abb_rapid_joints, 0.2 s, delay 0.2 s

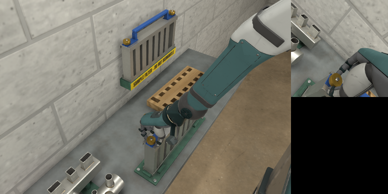R joints 90 29 127 -13 0, 71 -487 196, 0 1 -100, 0 -100 -1, 18, tips 16 24 125, 16 70 125, 6 45 69. Torso joints 803. Base. Camera 500 -213 844, -61 -42 -67, -58 82 0
MoveAbsJ [90.5,29.1,127.2,-13.0,-0.4], vmax, fine, tool0;
g_MoveTo 17.9;
Set_thumb [16.1,24.3,124.6];
Set_index [15.6,69.8,125.5];
Set_middle [6.1,44.5,69.1];
Set_torso [802.9];
Set_base [0.0,0.0,0.0];

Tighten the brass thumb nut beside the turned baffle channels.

MoveAbsJ [90.5,29.2,127.2,-13.0,-0.4], vmax, fine, tool0;
g_MoveTo 4.1;
Set_thumb [-0.6,34.3,123.8];
Set_index [31.0,60.1,124.7];
Set_middle [6.1,44.5,68.4];
Set_base [0.1,0.0,0.0];
